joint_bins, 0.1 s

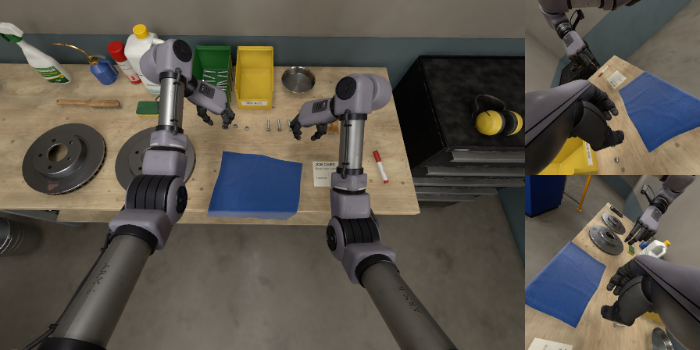R joints 38 -5 83 34 -108 -62, 580 -131 233, 0 0 -100, 20 98 0, 28, tips 15 25 124, 22 69 126, 5 68 125, -11 40 67, -27 37 60. L joints 54 -3 53 37 -107 -84, 625 140 233, 0 0 -100, 13 99 0, 28, tips 15 -25 124, 22 -69 126, 5 -68 125, -11 -40 66, -27 -37 60. Torso joints 657. Base. Camera 216 0 844, 36 0 -93, 0 -100 0

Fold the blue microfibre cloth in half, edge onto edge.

128 128 127 128 129 128 74 128 128 128 128 128 128 128 128 128 128 128 128 128 128 128 128 128 127 128 129 128 74 128 128 128 128 128 128 128 128 128 128 128 128 128 128 128 121 128 128 128
